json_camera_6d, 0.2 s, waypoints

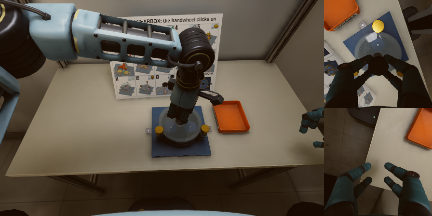R 425 72 433, 1 56 83, -37 -77 53, 27, tips 19 -22 131, 19 22 131, -19 22 131, -19 -22 131. L 63 15 489, 0 56 83, -47 73 -50, 21, tips 20 19 130, 19 -18 130, -19 -19 130, -19 17 129. Base. Head -1 56. Camera 536, 0 -56 -83
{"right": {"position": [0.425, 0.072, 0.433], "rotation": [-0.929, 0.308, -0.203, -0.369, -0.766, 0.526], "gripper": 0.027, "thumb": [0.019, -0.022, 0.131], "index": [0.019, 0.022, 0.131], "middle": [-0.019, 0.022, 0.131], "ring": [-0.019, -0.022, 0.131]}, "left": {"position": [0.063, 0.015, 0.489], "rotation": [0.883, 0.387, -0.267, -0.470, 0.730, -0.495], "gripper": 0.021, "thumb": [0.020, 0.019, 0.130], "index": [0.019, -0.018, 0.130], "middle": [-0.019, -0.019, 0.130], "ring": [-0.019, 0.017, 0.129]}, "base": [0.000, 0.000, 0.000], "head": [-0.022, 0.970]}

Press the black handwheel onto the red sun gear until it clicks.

{"right": {"position": [0.425, 0.072, 0.434], "rotation": [-0.929, 0.308, -0.203, -0.369, -0.767, 0.526], "gripper": 0.027, "thumb": [0.019, -0.022, 0.131], "index": [0.019, 0.022, 0.131], "middle": [-0.019, 0.022, 0.131], "ring": [-0.019, -0.022, 0.131]}, "left": {"position": [0.063, 0.018, 0.494], "rotation": [0.883, 0.386, -0.268, -0.470, 0.731, -0.495], "gripper": 0.007, "thumb": [0.019, -0.002, 0.121], "index": [0.020, 0.012, 0.113], "middle": [-0.018, 0.014, 0.112], "ring": [-0.019, -0.011, 0.115]}, "base": [-0.001, 0.001, -0.001], "head": [-0.022, 0.969]}
